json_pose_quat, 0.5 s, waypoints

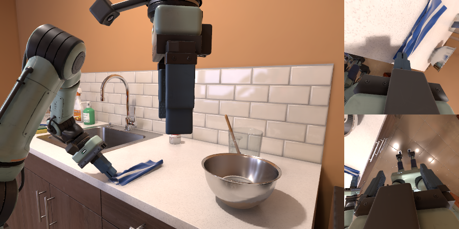R 296 25 273, 0 0 -100, 0 -100 0, 94. L 153 421 24, 68 -13 -72, 71 -14 69, 2. Camera 258 -250 317, 14 98 -15, 99 -14 1
{"right": {"position": [0.296, 0.025, 0.273], "rotation": [0.000, -1.000, 0.000, 0.000], "gripper": 0.094}, "left": {"position": [0.153, 0.421, 0.024], "rotation": [0.287, 0.716, 0.591, 0.238], "gripper": 0.002}}

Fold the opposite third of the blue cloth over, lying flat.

{"right": {"position": [0.297, 0.024, 0.273]}, "left": {"position": [0.155, 0.420, 0.024], "rotation": [0.287, 0.715, 0.591, 0.238], "gripper": 0.015}}
